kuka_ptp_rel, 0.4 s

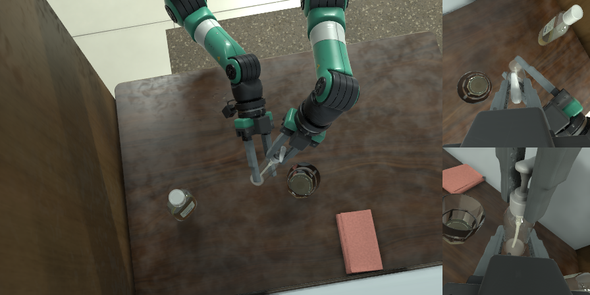R joints -26 26 81 -28 -50 -1, 571 -14 136, 89 4 -45, 27 -85 46, 34. L joints -9 64 48 -157 97 167, 552 17 205, 17 -43 -89, -49 -82 30, 21. Torso joints 222. Camera 829 -91 1245, -29 -1 -96, 16 99 -6

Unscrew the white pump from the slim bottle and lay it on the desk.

R: GRIP(24.9)
L: PTP_REL {A1 0.10, A2 0.20, A3 -0.39, A4 0.01, A5 -0.14, A6 -0.15}
L: GRIP(1.2)
